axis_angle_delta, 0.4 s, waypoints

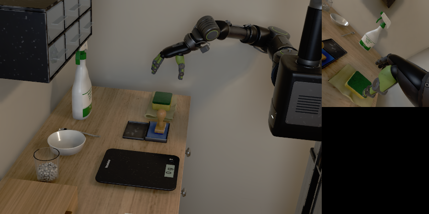R 460 -239 143, 10 -1 -99, 99 -1 10, 80, tips 16 2 114, 25 97 111, 6 98 114, -11 97 112, -29 95 92. Camera 365 1188 713, 7 -89 -44, -99 -11 6

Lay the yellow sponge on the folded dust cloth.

position: -0.1 0.0 0.2; rotation: 0.05 0.99 0.15 0.2; gripper: 7.9; thumb: 0.0 0.1 0.0; index: 0.0 0.0 0.0; middle: 0.0 0.0 0.0; ring: 0.0 0.2 -0.1; little: 0.0 0.0 0.1
